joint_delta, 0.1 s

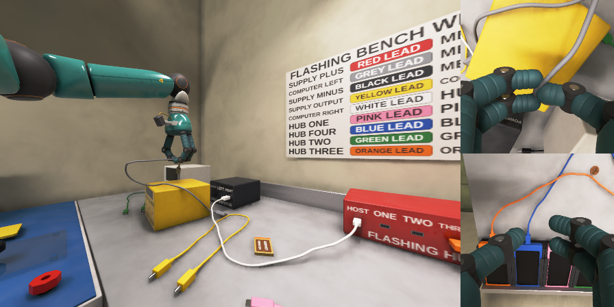R joints 97 124 -55 118 118 -99 -51, 334 -440 231, 0 0 -100, 26 96 0, 22, tips 0 -20 146, 12 19 147, -12 19 146. L joints 100 77 -58 83 -85 102 117, 557 356 156, 0 0 -100, 5 100 0, 0, tips 0 8 129, 12 -4 131, -12 -4 130. Torso joints 406. Base. Head 22 0. Camera 182 34 186, 93 37 0, 37 -93 0

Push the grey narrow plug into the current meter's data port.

R496498494502497506500501i500501500m500501500 L487500490517501481488500t500493495i500507496m500506496 T503 B500500500 E499500
